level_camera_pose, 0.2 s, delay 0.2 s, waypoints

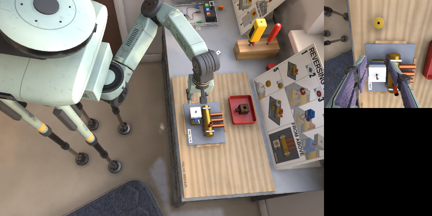R 140 924 449, 0 100 0, 100 0 7, 43. Base. Camera 1053, 0 92 40, 100 0 0
R535731362500600500600500507043 B500500500

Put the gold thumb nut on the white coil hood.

R534740379500600500600500507043
